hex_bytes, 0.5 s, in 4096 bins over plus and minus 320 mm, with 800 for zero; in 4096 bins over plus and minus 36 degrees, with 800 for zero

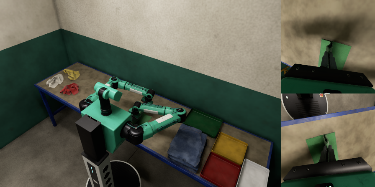R -81 1344 1271, -25 95 17, -78 -30 55, 4. L 39 1343 1444, -26 95 18, 78 31 -54, 4. Base. Camera 1470, 0 63 78, 100 0 0

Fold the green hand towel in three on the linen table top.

8057328756FC7F37FAFC78018CF87590F7FA7FDFFF800800800
